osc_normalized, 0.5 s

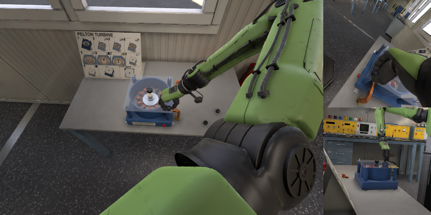R 374 -291 174, 0 0 -100, 63 77 0, 17, tips 15 29 124, 24 61 125, 5 61 125, -10 42 56. Base. Head -37 57. Camera 104 -43 743, 43 -33 -84, -61 -80 0

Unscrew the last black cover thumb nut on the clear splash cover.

[-0.004, 0.002, 0.013, -0.118, -0.025, 0.527, 0.96, -0.007, 0.004, -0.007, 0.000, 0.000, 0.000, 0.006, 0.006, -0.001, 0.000, 0.006, 0.001, 0.000, 0.000, 0.000, 0.000, 0.000]
